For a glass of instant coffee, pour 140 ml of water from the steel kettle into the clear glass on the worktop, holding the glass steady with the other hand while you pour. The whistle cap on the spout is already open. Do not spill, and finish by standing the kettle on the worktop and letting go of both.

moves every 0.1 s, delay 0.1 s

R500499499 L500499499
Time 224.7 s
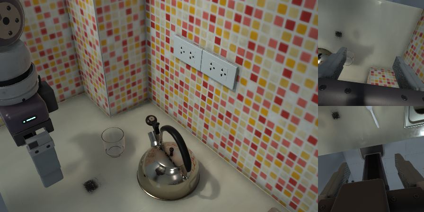C539 R451588325500600500562500422094e430480283 L406595404500600500438500578094e380487364

hold
hold
R499500498 L499499498
hold
hold
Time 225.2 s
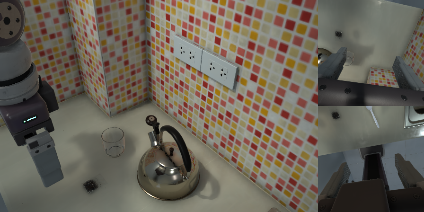C539 R451588325500600500562500422094e430480283 L406595404500600500438500578094e380487364

hold
hold
hold
hold
hold
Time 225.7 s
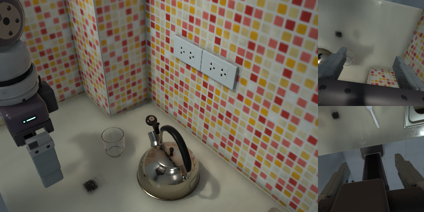C539 R451588325500600500562500422094e430480283 L406595404500600500438500578094e380487364

hold
hold
hold
hold
hold
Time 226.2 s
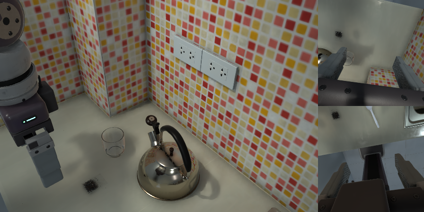C539 R451588325500600500562500422094e430480283 L406595404500600500438500578094e380487364

hold
hold
hold
hold
hold
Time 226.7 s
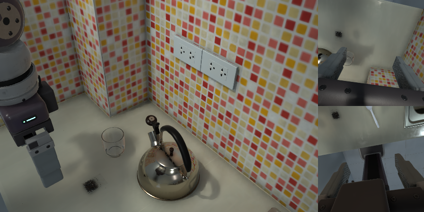C539 R451588325500600500562500422094e430480283 L406595404500600500438500578094e380487364

hold
hold
hold
hold
hold
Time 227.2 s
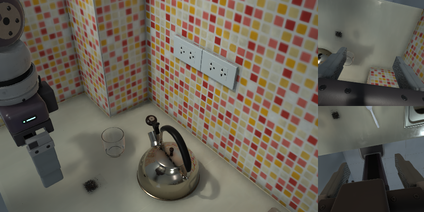C539 R451588325500600500562500422094e430480283 L406595404500600500438500578094e380487364

hold
hold
hold
hold
hold
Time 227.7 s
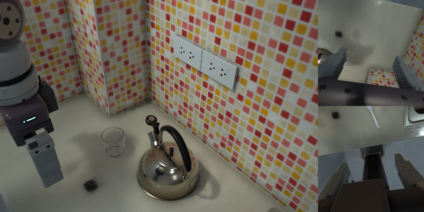C539 R451588325500600500562500422094e430480283 L406595404500600500438500578094e380487364

hold
hold
hold
hold
hold
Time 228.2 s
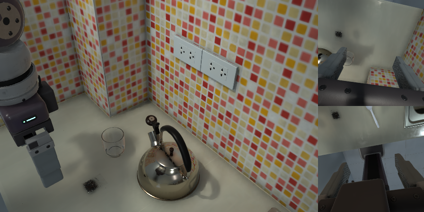C539 R451588325500600500562500422094e430480283 L406595404500600500438500578094e380487364

hold
hold
hold
hold
hold
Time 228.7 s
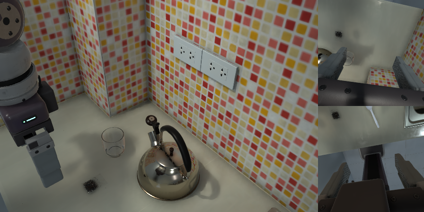C539 R451588325500600500562500422094e430480283 L406595404500600500438500578094e380487364

hold
hold
hold
hold
hold
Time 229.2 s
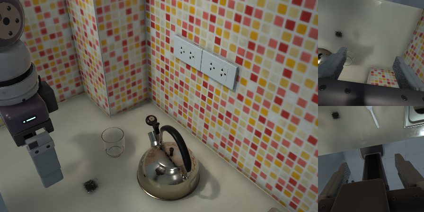C539 R451588325500600500562500422094e430480283 L406595404500600500438500578094e380487364

hold
hold
hold
hold
hold
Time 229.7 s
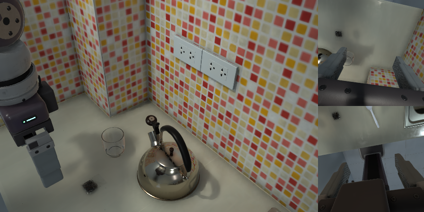C539 R451588325500600500562500422094e430480283 L406595404500600500438500578094e380487364

hold
hold
hold
hold
hold
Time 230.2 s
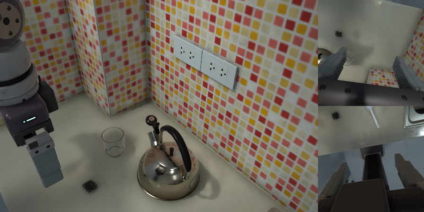C539 R451588325500600500562500422094e430480283 L406595404500600500438500578094e380487364

hold
hold
hold
hold
hold
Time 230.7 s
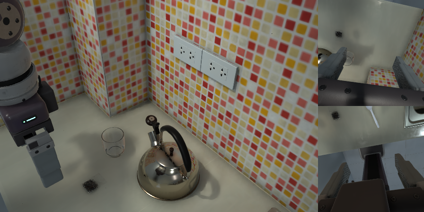C539 R451588325500600500562500422094e430480283 L406595404500600500438500578094e380487364

hold
hold
hold
hold
hold
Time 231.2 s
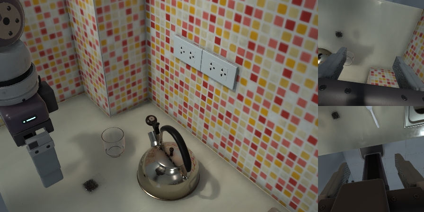C539 R451588325500600500562500422094e430480283 L406595404500600500438500578094e380487364

hold
hold
hold
hold
hold
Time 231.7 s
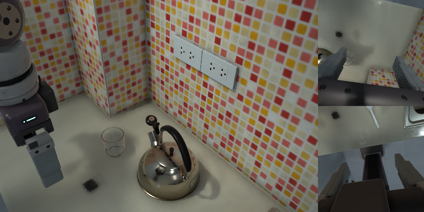C539 R451588325500600500562500422094e430480283 L406595404500600500438500578094e380487364

hold
hold
hold
hold
hold
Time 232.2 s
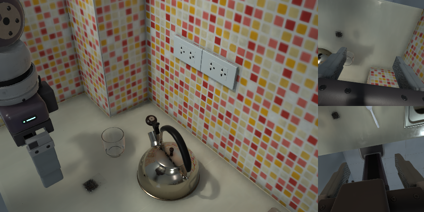C539 R451588325500600500562500422094e430480283 L406595404500600500438500578094e380487364

hold
hold
hold
hold
hold
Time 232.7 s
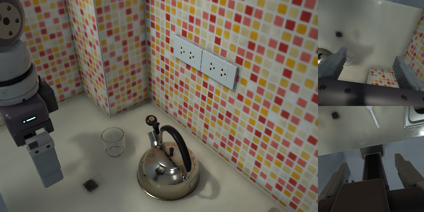C539 R451588325500600500562500422094e430480283 L406595404500600500438500578094e380487364

hold
hold
R501503501502498499500 L501503500501503499500
R504507504504495498500 L502508501503506498500
R507512508506492496500 L504515502505510498500
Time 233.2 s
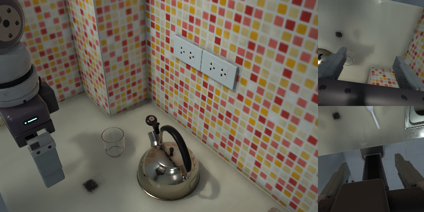C539 R451589327501600502565501424094e430480283 L406597404501600502441499581094e381487365

R509516512507489495500 L506520502506513497500
R510520514508487494500 L506523503507516496500
R512521515509486493500 L506525503508517497500
R512521515509485492500 L507525503509517497500
R512520515509485491500 L508524503509518497500
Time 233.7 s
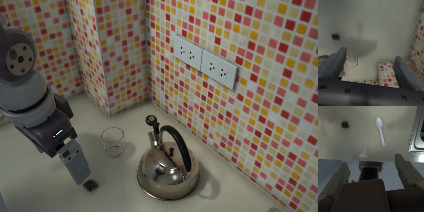C539 R457600335510598517581503441094e434485291 L410610407508599513466491594094e385493370

R512519515509486491500 L507523504509518498500
R513518515509486491500 L507523503509518498500
R514518514508486490500 L508522503509517498500
R515517514508486489500 L508522504510517498500
R515516514507487488500 L508521503511517499500
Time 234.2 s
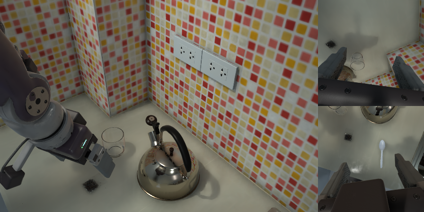C539 R465611344520591537594493466094e440493299 L415624410518595526500474597094e390502375

R513515514507488487500 L507520502511517500500
R514514514507488487500 L508519502510517500500
R514514513507488487500 L508519502510517500500
R516513514507490486500 L508517502511517500500
R517513514507491485460 L507516502511517500500
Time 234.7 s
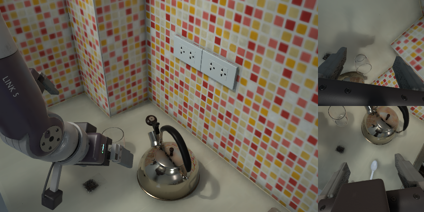C539 R472618351530581550595476483094e446505306 L419633411526590535526459587094e395513380

R517512514507493484460 L507515501511517500500e508521509
R517511514507494483460 L508514501511516500500e508520511
R516511513506496482490 L508513501510516501500
R516510513505497482500 L507512501510517501500
R516509512505498482500 L507512501511517500500
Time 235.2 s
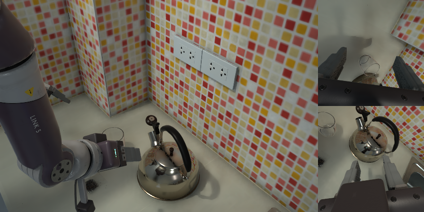C539 R482625359546564562586450488049e449520314 L423641413537583541551445566094e398524384

R516507511505499481500 L507512500511517499500
R516506510504500481500 L507511500511516499500
R516505510503501481500 L508510501511516500500
R516505510503503481500 L508510500511516500500
R516504509503504482500 L508509499511516499500
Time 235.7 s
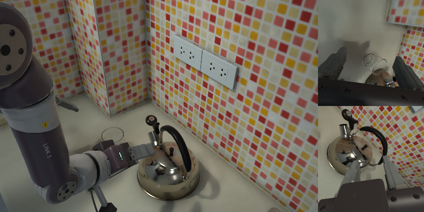C539 R491629366564541565564425484049e449537320 L427648414550575544567434535094e398535388

R515503509503505482500 L508509499512516499500
R515502508503506482500 L508508500512515499500
R515502508504507482500 L508508500512515498500
R514502507504507483500 L508508499512515498500
R513502506503508485500 L506507498512513499500
